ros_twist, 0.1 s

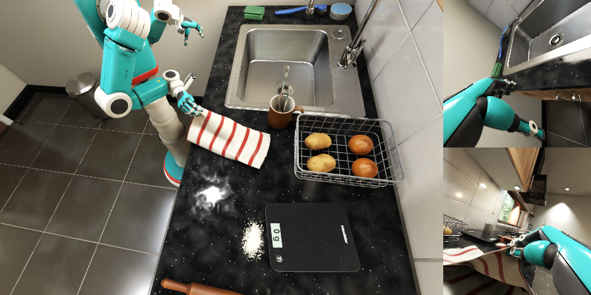R 86 -324 109, 30 -81 -50, -49 -58 65, 0, tips 9 29 83, 15 33 83, 2 34 84, -9 28 81, -18 30 72. L 253 -25 129, 0 0 -100, -100 0 0, 63, tips 10 8 81, 14 -69 82, 3 -70 83, -8 -70 80, -19 -69 68. Camera -58 -731 625, 21 43 -88, 81 -58 -9

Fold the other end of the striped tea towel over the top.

right_twist: {linear: {x: -0.042, y: 0.020, z: -0.043}, angular: {x: -0.14, y: 0.32, z: 0.44}}
right_gripper: {position: 0.000}
right_thumb: {thumb_x: 0.000, thumb_y: 0.000, thumb_z: 0.000}
right_index: {index_x: 0.000, index_y: 0.000, index_z: 0.000}
right_middle: {middle_x: 0.000, middle_y: 0.000, middle_z: 0.000}
right_ring: {ring_x: 0.000, ring_y: 0.000, ring_z: 0.000}
right_little: {little_x: 0.000, little_y: 0.000, little_z: 0.000}
left_twist: {linear: {x: 0.000, y: 0.000, z: 0.000}, angular: {x: 0.00, y: 0.00, z: 0.00}}
left_gripper: {position: 0.063}
left_thumb: {thumb_x: 0.000, thumb_y: 0.000, thumb_z: 0.000}
left_index: {index_x: 0.000, index_y: 0.000, index_z: 0.000}
left_middle: {middle_x: 0.000, middle_y: 0.000, middle_z: 0.000}
left_ring: {ring_x: 0.000, ring_y: 0.000, ring_z: 0.000}
left_little: {little_x: 0.000, little_y: 0.000, little_z: 0.000}
